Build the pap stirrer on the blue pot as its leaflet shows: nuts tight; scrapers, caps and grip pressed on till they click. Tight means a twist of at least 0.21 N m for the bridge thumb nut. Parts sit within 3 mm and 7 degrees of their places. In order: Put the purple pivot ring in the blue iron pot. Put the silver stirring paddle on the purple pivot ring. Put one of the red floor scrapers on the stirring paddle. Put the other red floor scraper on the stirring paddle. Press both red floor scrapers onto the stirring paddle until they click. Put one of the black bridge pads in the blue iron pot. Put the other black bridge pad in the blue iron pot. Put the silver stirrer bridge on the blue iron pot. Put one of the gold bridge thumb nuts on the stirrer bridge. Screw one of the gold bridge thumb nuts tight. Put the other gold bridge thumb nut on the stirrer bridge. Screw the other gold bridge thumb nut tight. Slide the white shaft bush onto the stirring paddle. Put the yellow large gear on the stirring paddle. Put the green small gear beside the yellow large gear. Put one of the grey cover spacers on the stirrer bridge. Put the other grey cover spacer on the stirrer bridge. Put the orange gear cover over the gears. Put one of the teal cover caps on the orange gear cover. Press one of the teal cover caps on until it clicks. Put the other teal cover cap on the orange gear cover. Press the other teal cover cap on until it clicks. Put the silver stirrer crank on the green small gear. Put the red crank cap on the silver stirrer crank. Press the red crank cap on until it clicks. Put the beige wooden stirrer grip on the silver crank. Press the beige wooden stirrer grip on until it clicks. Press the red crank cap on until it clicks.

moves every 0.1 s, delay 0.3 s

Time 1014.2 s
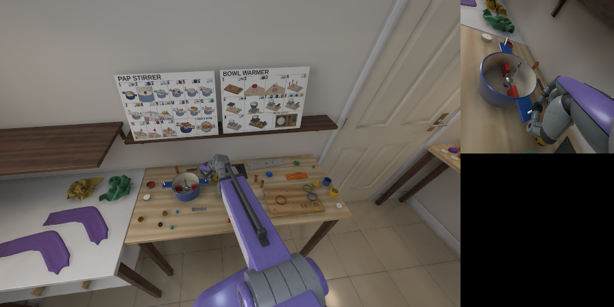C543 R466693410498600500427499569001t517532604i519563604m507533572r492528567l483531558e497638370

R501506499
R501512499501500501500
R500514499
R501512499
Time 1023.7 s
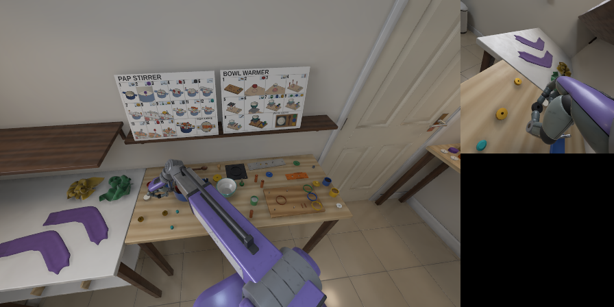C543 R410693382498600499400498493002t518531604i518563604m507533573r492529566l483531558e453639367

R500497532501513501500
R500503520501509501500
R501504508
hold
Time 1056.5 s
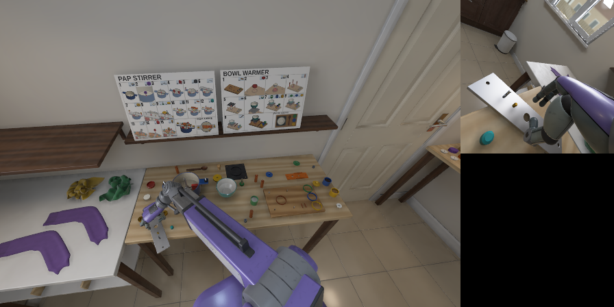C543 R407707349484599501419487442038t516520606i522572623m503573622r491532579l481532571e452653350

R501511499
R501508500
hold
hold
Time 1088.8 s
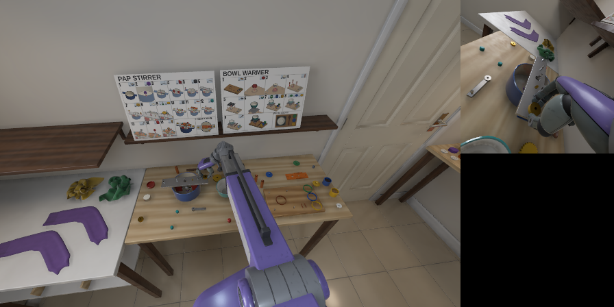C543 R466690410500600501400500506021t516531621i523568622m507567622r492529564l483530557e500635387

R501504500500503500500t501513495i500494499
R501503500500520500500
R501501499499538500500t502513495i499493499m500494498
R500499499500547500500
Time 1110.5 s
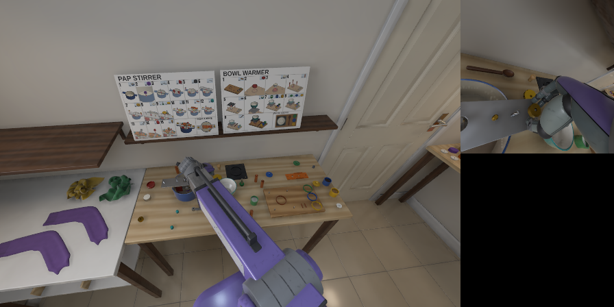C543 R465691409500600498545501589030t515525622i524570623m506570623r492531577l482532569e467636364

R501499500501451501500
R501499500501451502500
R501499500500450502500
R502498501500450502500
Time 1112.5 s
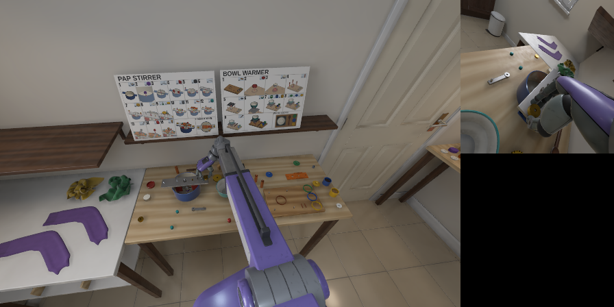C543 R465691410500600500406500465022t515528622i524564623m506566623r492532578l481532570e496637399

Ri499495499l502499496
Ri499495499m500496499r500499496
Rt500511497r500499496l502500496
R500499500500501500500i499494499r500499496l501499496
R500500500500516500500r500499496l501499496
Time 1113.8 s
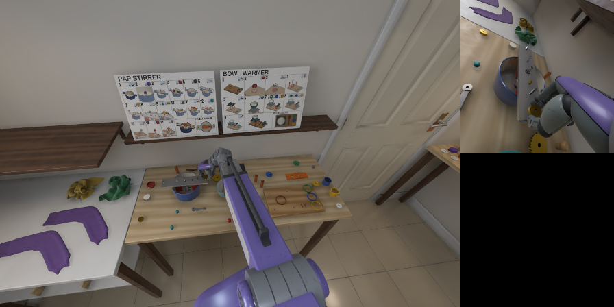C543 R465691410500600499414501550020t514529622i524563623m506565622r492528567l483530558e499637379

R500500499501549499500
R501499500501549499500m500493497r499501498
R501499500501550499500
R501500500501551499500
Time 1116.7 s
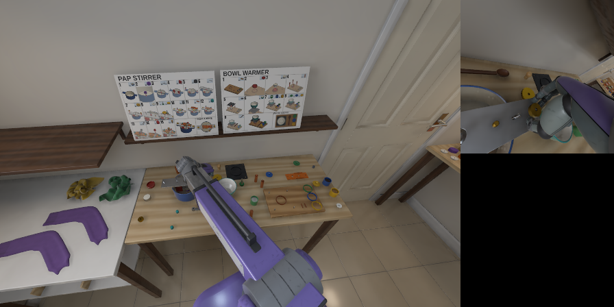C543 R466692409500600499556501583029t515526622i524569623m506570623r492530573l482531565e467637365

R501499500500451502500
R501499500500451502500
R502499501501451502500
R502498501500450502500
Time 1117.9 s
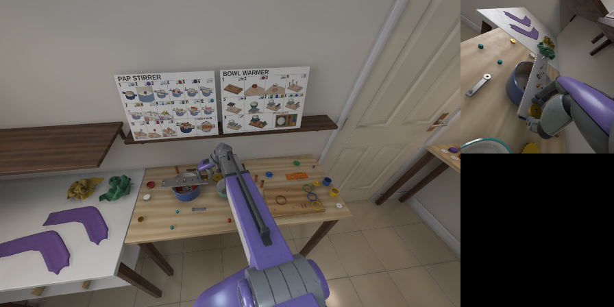C543 R465691410501600501400501499029t515526622i524569623m507570623r491532578l482532570e499637389

hold
Rm500501501
Rt500503500i500497500m500497500
Rt500504500i500495500m500496500
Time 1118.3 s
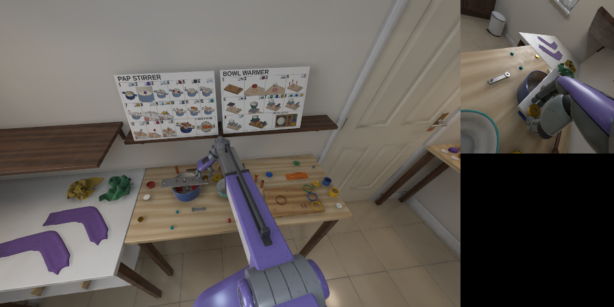C543 R465691410500600500406500465029t515525622i524569623m507568622r491532578l482532570e496637399

Rt500504500m500495500
Rt500499500i499495500m500496500
Rt500503499i499499499m500499499
Rt501510497i499497499m499497498r501499497l501500498
Rt501516495i499495498m499494497r501499496l502499496
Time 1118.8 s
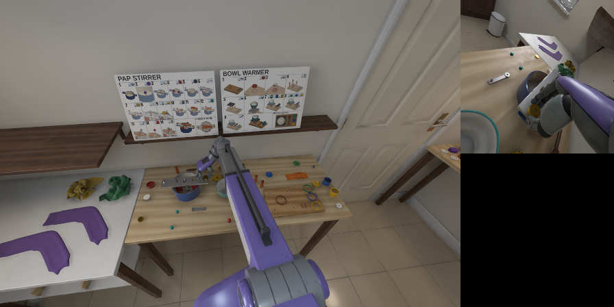C543 R465691410500600500406500465023t515527622i524565623m507566623r491532578l482532570e496637399

Rt501513496m500495498
R500499499500513500500t501509498i500496499m500496499r500499496l502499496
R500499499500532500500r500499496l501499496
R500499499500546500500t501510497r500499496l501499496
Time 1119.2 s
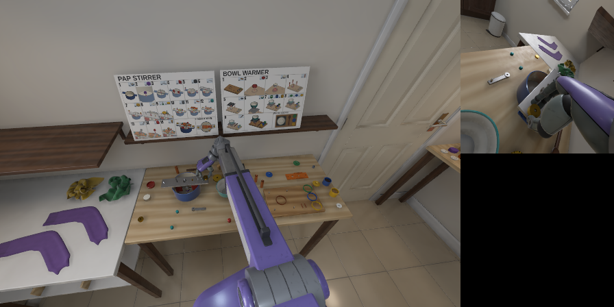C543 R465691410500600500406500465021t515529621i524564623m506565622r492531576l482532568e496637399

R501499499500550500500t501512496i499495499r500499496l501499496
R501499499500551500500t502513496i498494499m500495498r500499496
R500499499501551500500t503513496r500499496l500500498
R500499499501551500500m500494498r500499496l500501498
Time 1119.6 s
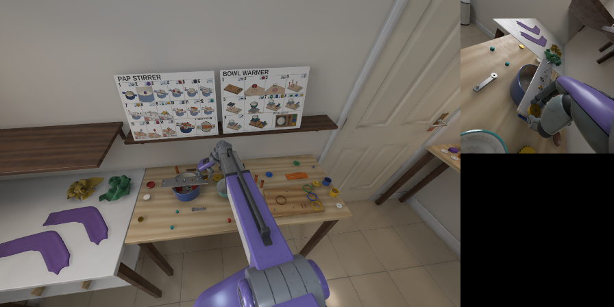C543 R465691410501600499400501503021t514529622i524564623m506564622r492530572l484530563e499637389

R500499499501551499500i499493498r500499496
R500499499501550499500r500500496l500501499
R500499499501549499500
R500499499501548499500
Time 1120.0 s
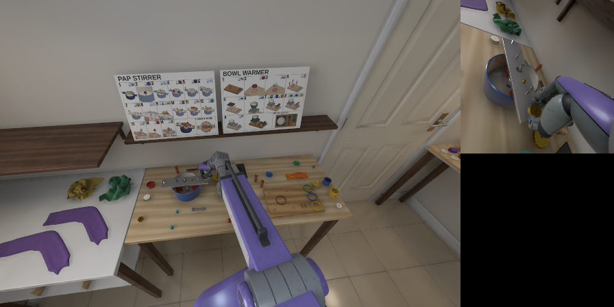C543 R466691410500600498428501569020t514530621i523565623m506564622r492529568l484530559e496636371

R500499499501550499500r500500497l500500499
R500499500501551499500
R500499500501551499500
R500499500501551499500
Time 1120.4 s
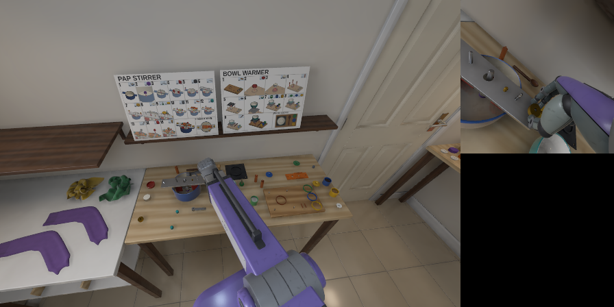C543 R466691410500600498491502600020t514530621i524565623m506565622r492529566l483531557e483636361

R500499500500551499500
R500498500499540499500
R500498500499521499500
hold
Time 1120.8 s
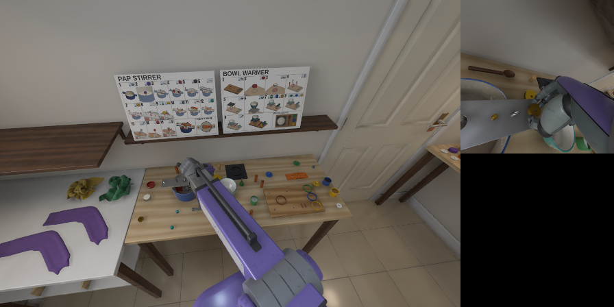C543 R466691409499600500560501580020t514530621i524565623m506565623r492529564l483531556e466637365

R501499499500501499500
hold
hold
Rt502506498i499496499m500497498
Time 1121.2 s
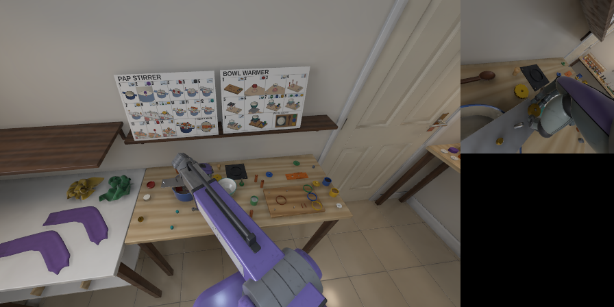C543 R465691409499600500584501554020t514530621i524565623m506565623r492529564l483531556e459637371

Rt499500500i500499500m499500500r500500501
Rt500499500i500501500m500501500r500500501
Rr500500499
Rt500499500i500501500m501501500r500500499
R501499500t500499500i500501500m500501500
Rt500498500i500502500m500502500
Rm500502500
Ri499500500r500500501l500500501
Rt501499500i499500500m500502500r499501505l500500505
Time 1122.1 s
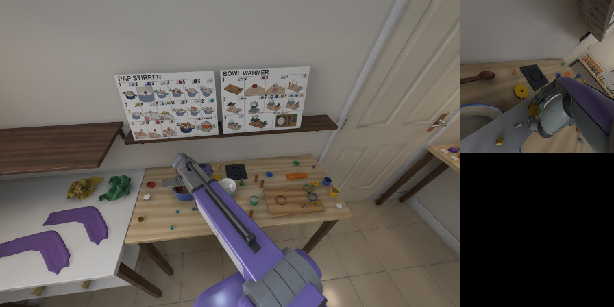C543 R465691409500600500584500554025t514528621i524568623m506567623r493529564l483531556e458637372

R501499500500489500500t501498500r499501505
R501499500500470501500t501498501i500501500l500501509
R501499499500455501500r500502508l500500505
R501499499500449501500l500500506
R501499499500449501500r500500505l500500505
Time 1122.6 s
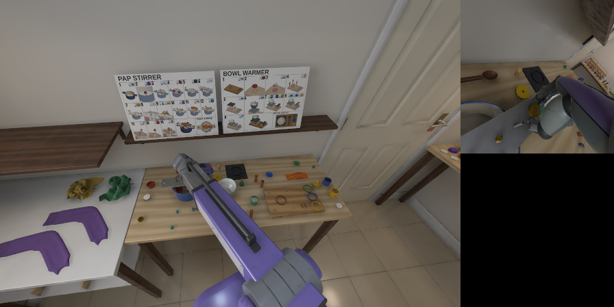C543 R465691410500600499578500563029t515526621i523569623m506570623r492529569l483531560e459637371

R501499499501449501500r499501503l500502506
R501499499501450501500
R502498500501451501500l500501502
R502498501501451502500
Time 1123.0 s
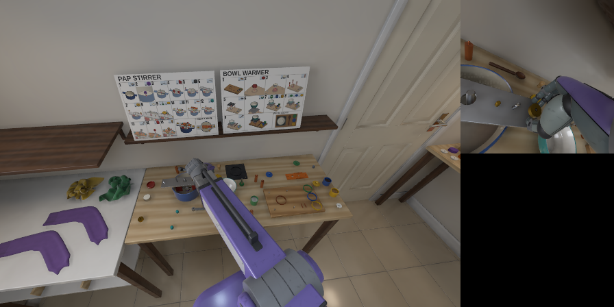C543 R465691410501600498518502598030t515525622i524570623m506570623r492531577l482531568e474636362

R502499500500451502500
R501499500500449502500
R500499501500448502500
R500499501500449502500
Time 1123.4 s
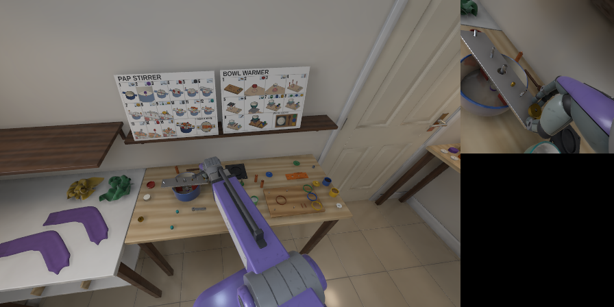C543 R466691410501600499449501586030t515525622i524570623m506570623r491532579l482532570e490636364

R501499501499449501500
R501498500499450501500
R501498500499450501500
R500498500499458501500
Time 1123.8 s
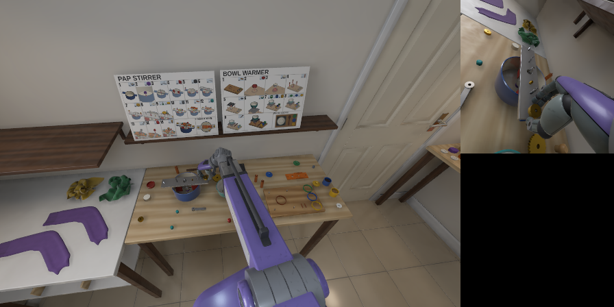C543 R465692410501600500404501529030t515525622i524570623m506570623r491532579l482532570e499637379

R500499501499477501500
hold
hold
Rt500502499m501500500
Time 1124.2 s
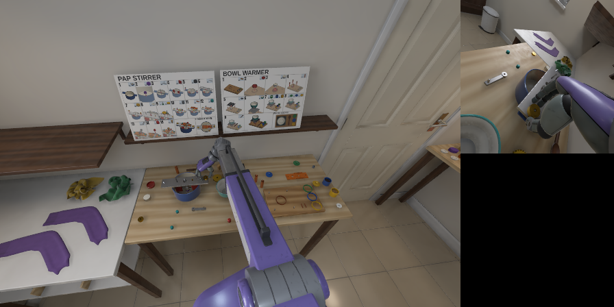C543 R465691410500600501405500467030t515525622i524570623m506569623r491532579l482532570e497637397

Rt500506500i500496500m500496500
hold
Rt500499500i500496500m500496500
Ri500496500m500496500
Rt500502499m500499500
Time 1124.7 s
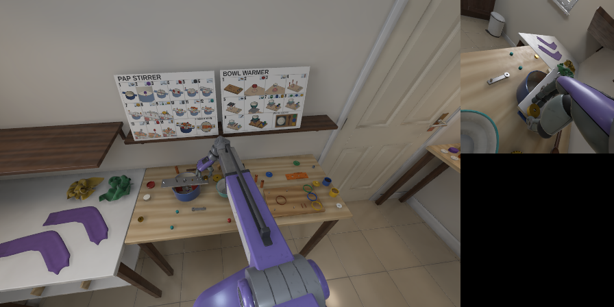C543 R465691410500600500406500465026t515527622i524568623m506567623r491532579l482532570e496637399

Rt501509498i500499499m500499499r500499498
R501499499t501512498i499498499m500498499r500499496l501499497
R501499499500502500500l502499496
R500499499500518500500t501511497i499496499m500497499r500499496
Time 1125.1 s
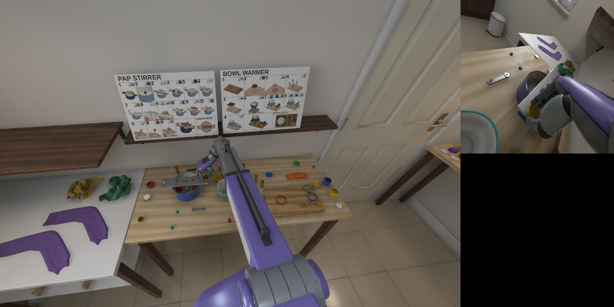C543 R465691410500600500406500465023t515526622i524564623m506564623r491532579l482532570e496637399

R500499499500537500500t502512496i500495499m500495498r500499496l502500496
R500499498500548500500t502513496i500494499r500499496l501499496
R500499498500551500500t503515495i499493499m500495498r500499496l501499496
R500499499501551500500m500494498r500499496l501499496
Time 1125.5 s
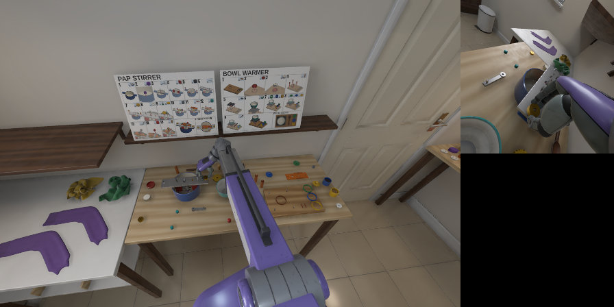C543 R465691410500600500402500482021t514529622i523565623m506564622r491531575l483531566e497637397

R500499499501551500500r500499496
R500499498501551500500t504515495r500499496
R500499498501551499500m499494498r500499496l500501499
R499499498501550499500
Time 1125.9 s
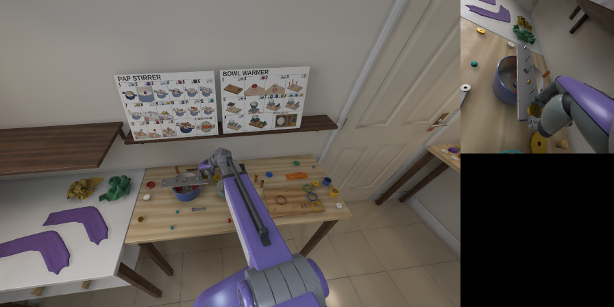C543 R466691410500600499414501552020t514529622i523564623m507564622r491529571l484530560e498637378

R499499499501549500500r500500496l500501499
R499499499501549500500
R499499499501550499500
R499499500501551499500t504514496i499492498r500500497
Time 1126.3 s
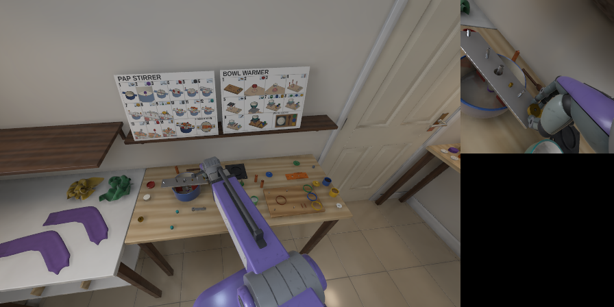C543 R466691410500600498470502595020t514530622i523565623m506564622r492528568l484530558e489636364

R499499500500551499500
R500499500500552499500
R500499500500550499500
R500499500500535498500
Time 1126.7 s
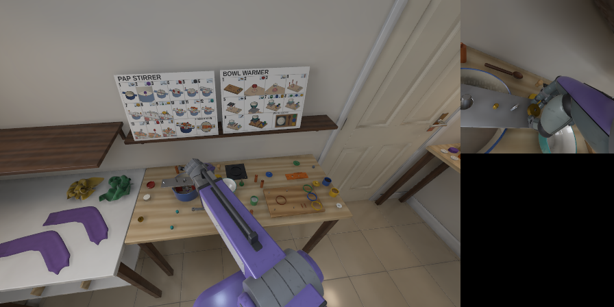C543 R466691409499600499540501591020t514530622i523565623m506564622r492528566l483531557e474636362

R500499500499515499500
R500499500
hold
Rt503511496i499493498l500501500
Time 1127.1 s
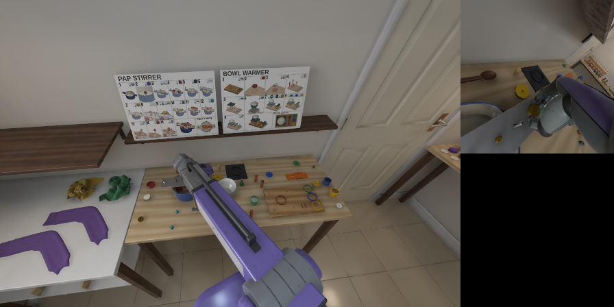C543 R465691409500600500584500555020t514530622i524565623m506564622r492528566l483531557e459637371

Rt501505499i500497499m500498499r500500499l500501500
Rt500499500i500501500m500501500r500500501l500500501
Rr500500501l500499501
Rt500499500
Rt500499500i500501500m500501500r500500499
Rt500498500i500502500m500502500
Rt500497500i500503500m500503500
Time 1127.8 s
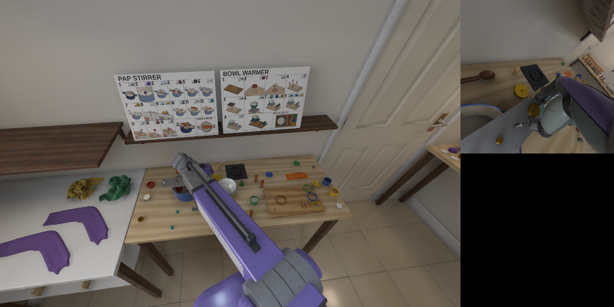C543 R465691409500600499584501554024t514528622i524567623m506566623r492528566l483530557e458637372

hold
Rt501498500r500500503l500500502
R501499500500499500500m500501500r500501506l500500505
R501499500500484500500l500501510
R501499500500464500500r499502508l499502508
R502499499501453500500m501501500r499502505
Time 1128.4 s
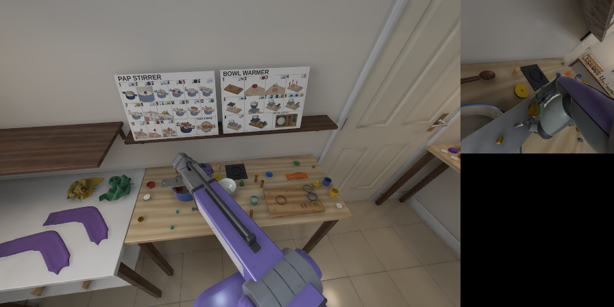C543 R465691409500600499584501554030t514525622i524570623m506569623r492528568l483530558e458637372

R502499499501449501500r500501503l500501504
R501499499500449501500r500501502l500501502
R501499499500450501500l500500504
R501499499501450502500l500500502
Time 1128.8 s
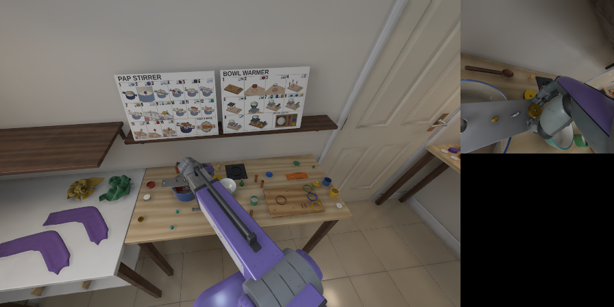C543 R465691410501600499547501588030t515525622i524570623m506570623r491531576l482532567e467637365

R501498500501452502500
R502498501501451501500l500500501
R501499501500450501500
R501499500500449502500
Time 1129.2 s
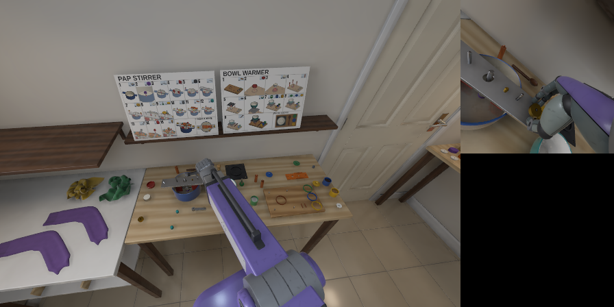C543 R465692409501600499477501597030t515525622i524570623m507570623r491531578l482532570e484636361

R501499500500449502500
R501498501499449502500
R500498501499448502500
R500498501499449501500
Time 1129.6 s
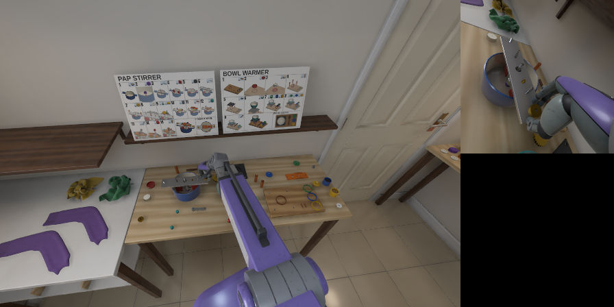C543 R466692410502600500419501558030t515525622i524570623m507570623r491531578l481532570e496636371

R501499500499449501500
R501499500499464501500
R501499500499484501500
R500499499499496500500
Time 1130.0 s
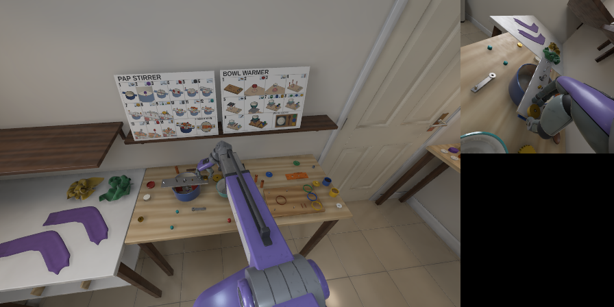C543 R465691410501600501401501488030t515525622i524570623m507570623r491531578l481532570e499637390

hold
Rt500501500i500499500m500501500
Rt500504500i500496500m500497500
Rt500505500i500495500m500496500
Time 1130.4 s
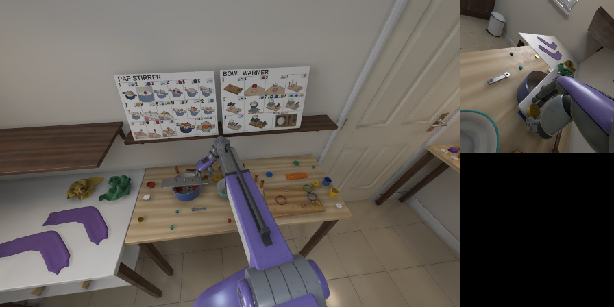C543 R465691410500600500406500465030t515525622i524570623m506569622r491531578l481532570e496637399

Rt500505500i500495500
Rt500499500i500495500m500496501
Rt500502500i500498500m500501501
Rt501508498i499497499m500498499r500500499l501500499
Rt502515496i499495499m499496498r500499496l502499497
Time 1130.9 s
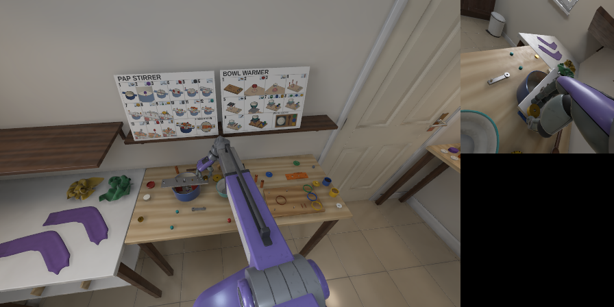C543 R465691410500600500406500465023t515527622i524565623m506566622r491531578l481532570e496637399

Rt502517494i499493498m499493497l502499496
R500499499500514500500m500494498r500499496l502499496
R500499499500534500500t501516495i499492499m500493498r500499496l502500496
R500499499500547500500r500499496l501500496
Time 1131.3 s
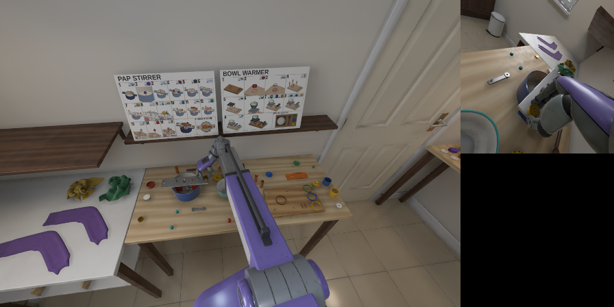C543 R465691410500600500406500465021t515528622i524564623m506565623r491531576l482531568e496637399

R501499499500550500500r500499496l501499496
R501499499501552500500r500499496l501499496
R500499499501552500500t503516495m500493497r500499496
R501499499501551500500r500499496l500500498
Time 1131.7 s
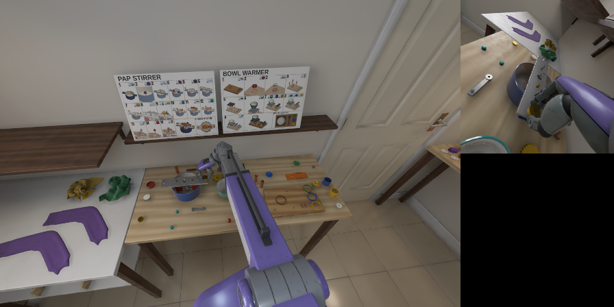C543 R465691410500600499401501514020t514529622i524563623m506564623r492530572l483531563e499637389

R501499499501550499500t504516495r500499496
R500499499501550499500
R500499499501549499500t504515495r500500496l500501499
R500499499501549499500
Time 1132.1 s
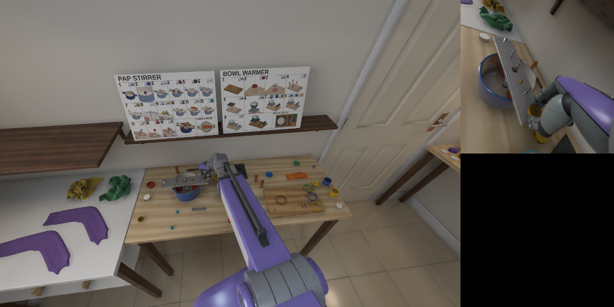C543 R466691410500600498436501577020t513529622i524563623m506565623r492528568l483530559e496636370

R500499499501550499500
R500499499501552499500
R500499499501551499500
R500499500500552499500
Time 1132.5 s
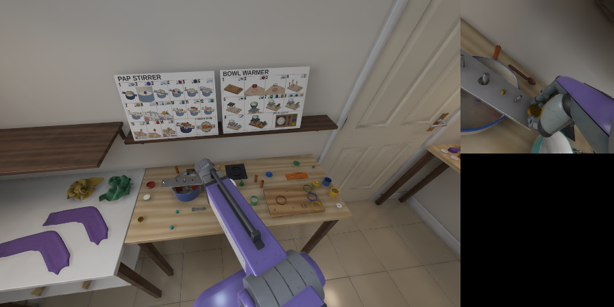C543 R466691410500600498501502600020t514530622i524563623m507565623r492528565l483531557e483636361

R500499500500550499500
R500499499500539499500
R500499499500519499500
hold
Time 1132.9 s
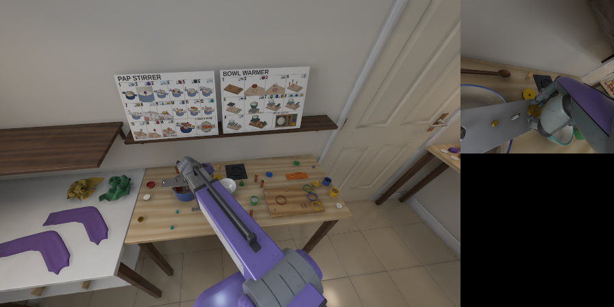C543 R465691410499600499568501573020t514530622i524563623m507565623r492528565l483531557e466637365

hold
Rt503510497i499494499m499494498l501500500
Rt501503499i500498499m500498499r500500499l501500500
Rt500499500i500501500m500501500r500500501l499500500
Rr500500501l499500500
Rt500499500i500501500m500501500r499500500
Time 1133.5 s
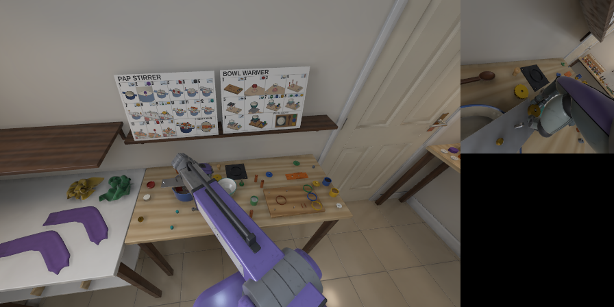C543 R465691409500600500584500554021t514529622i524564623m506566623r492528565l483531557e458637371

Rt500499500r500500499l501500500
Rt500496500i500503500m500503500
Ri499504500m500504500
hold
Ri500503500m500501500r500500503l500500504
R502499500500496500500m500499500l500500508
R502499500500479500500t501500500r499502509l500500506
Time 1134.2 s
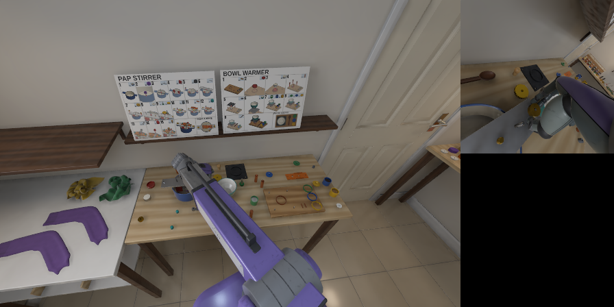C543 R465691409500600500584500554028t514526622i524568623m506570623r492528565l483531556e458637371

R501499500500461500500l500502509
R501499499500453501500i500499500r500501505
R501499499500450501500r500501503l500501505
R501499499500450501500r500501502l500501504
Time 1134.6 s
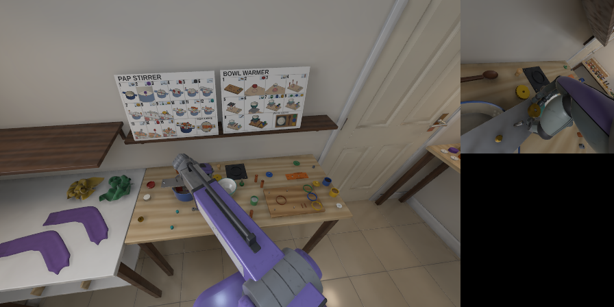C543 R465691410500600499577500564031t514525622i524571623m506571623r492529570l482530562e461637369

R501499499501450501500r500501502l500501502
R501499499501451502500l500501502
R502498500501451502500
R502498501501450501500
